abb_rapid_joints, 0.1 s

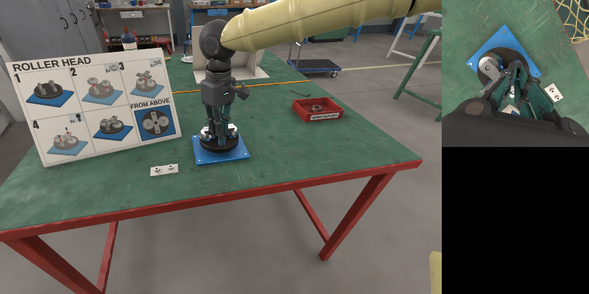R joints 139 31 53 113 -52 -71 23, 633 -76 922, -1 1 -100, -61 79 1, 8. Torso joints 405. Camera 134 -12 1264, 76 -11 -64, -14 -99 0
MoveAbsJ [139.4,31.4,52.8,112.6,-52.4,-70.9,22.9], vmax, fine, tool0;
g_MoveTo 8.2;
Set_torso [404.9];

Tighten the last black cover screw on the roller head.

MoveAbsJ [143.5,29.0,47.1,112.8,-49.4,-67.3,48.0], vmax, fine, tool0;
g_MoveTo 0.0;
Set_torso [403.8];
